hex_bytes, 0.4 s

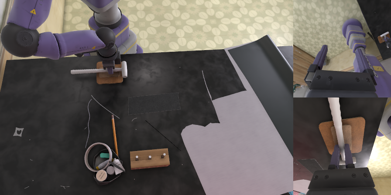R -103 696 420, -1 100 0, -9 0 100, 12. L 276 318 691, 0 100 0, -64 0 -77, 68. Camera 728, 5 92 40, 100 -5 0

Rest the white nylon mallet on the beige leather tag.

80C82783F800800800E41800800800800800800000
